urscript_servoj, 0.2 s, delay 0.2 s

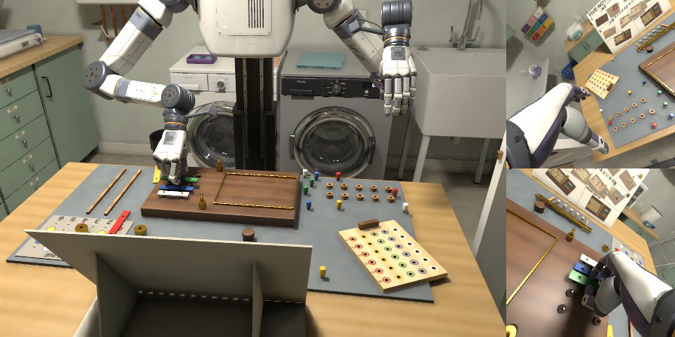R joints 23 42 -60 120 6 -78 75, 445 -142 906, 0 7 -100, 99 -12 0, 6, tips 17 32 107, 18 61 108, 6 44 64, -10 42 57, -22 41 52. L joints -12 40 36 140 52 -99 12, 368 388 1112, 0 0 -100, -100 0 0, 96, tips 15 12 123, 21 -106 124, 4 -106 125, -13 -107 122, -28 -104 102. Torso joints 840. Base. Camera 1417 181 1490, -87 -11 -48, -12 99 -2
servoj([0.4060, 0.7267, -1.0536, 2.0890, 0.1095, -1.3571, 1.3037]) # right
rq_move(240) # right
set_thumb([0.017, 0.032, 0.107]) # right
set_index([0.018, 0.061, 0.108]) # right
set_middle([0.006, 0.044, 0.064]) # right
set_ring([-0.010, 0.042, 0.057]) # right
set_little([-0.022, 0.041, 0.052]) # right
servoj([-0.2077, 0.6954, 0.6249, 2.4406, 0.9140, -1.7215, 0.2034]) # left
rq_move(0) # left
set_thumb([0.015, 0.012, 0.123]) # left
set_index([0.021, -0.106, 0.124]) # left
set_middle([0.004, -0.106, 0.125]) # left
set_ring([-0.013, -0.107, 0.122]) # left
set_little([-0.028, -0.104, 0.102]) # left
set_torso([0.840])
set_base([0.000, 0.000, 0.0000])

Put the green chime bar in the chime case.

servoj([0.3950, 0.7267, -1.0540, 2.0716, 0.1022, -1.3294, 1.3088]) # right
rq_move(255) # right
set_thumb([0.017, 0.035, 0.105]) # right
set_index([0.019, 0.056, 0.106]) # right
set_middle([0.006, 0.045, 0.064]) # right
set_ring([-0.011, 0.043, 0.057]) # right
set_little([-0.021, 0.041, 0.052]) # right
set_base([0.000, 0.000, 0.0003])
